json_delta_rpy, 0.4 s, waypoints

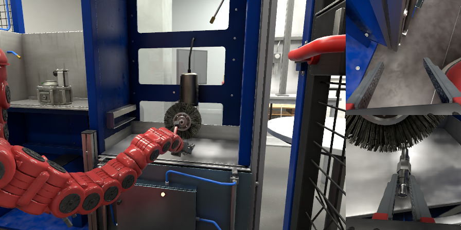R 805 82 582, 72 49 -49, 56 -83 0, 21. L 341 346 255, 40 -27 -88, -33 -93 14, 80. Camera 242 -698 929, 52 83 -18, 85 -53 0

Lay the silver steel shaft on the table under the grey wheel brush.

{"right": {"position": {"x": -9.9, "y": 32.9, "z": -8.2}, "rotation": {"roll": 0.3, "pitch": -0.5, "yaw": 0.5}, "grip": 0.00}, "left": {"position": {"x": 0.0, "y": 0.0, "z": 0.1}}}
